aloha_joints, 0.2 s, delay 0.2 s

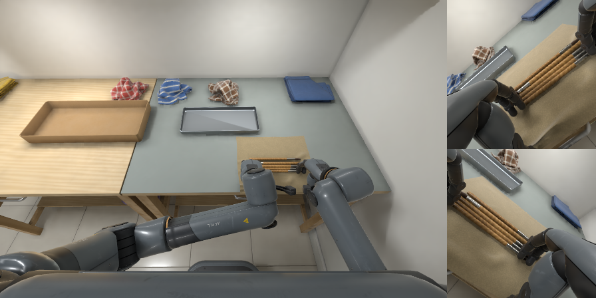R joints -24 25 -11 129 8 -64 20, 422 -284 21, 0 0 -100, 100 0 0, 60, tips 17 8 124, 27 85 125, 6 85 125, -13 40 67. L joints 22 9 -71 101 -13 -90 77, 420 -101 20, 0 0 -100, -100 0 0, 61, tips 17 -8 124, 27 -86 125, 6 -86 125, -13 -40 67. Torso joints 664. Base. Head 0 54. Camera 123 0 629, 58 0 -81, 0 -100 0
[0.379, 0.163, -1.233, 1.760, -0.230, -1.564, 1.339, 0.64, 0.017, -0.008, 0.124, 0.027, -0.086, 0.125, 0.006, -0.086, 0.125, -0.013, -0.040, 0.067, -0.417, 0.445, -0.201, 2.248, 0.135, -1.109, 0.348, 0.63, 0.017, 0.008, 0.124, 0.027, 0.085, 0.125, 0.006, 0.085, 0.125, -0.013, 0.040, 0.067, 0.664, 0.000, 0.000, 0.000, 0.000, 0.949]

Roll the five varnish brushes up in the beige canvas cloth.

[0.392, 0.157, -1.216, 1.739, -0.217, -1.550, 1.329, 0.64, 0.016, -0.008, 0.124, 0.027, -0.085, 0.125, 0.006, -0.086, 0.125, -0.013, -0.040, 0.067, -0.383, 0.443, -0.203, 2.224, 0.138, -1.117, 0.351, 0.63, 0.017, 0.008, 0.124, 0.027, 0.085, 0.125, 0.006, 0.086, 0.124, -0.013, 0.040, 0.066, 0.664, 0.000, 0.000, 0.000, 0.000, 0.950]
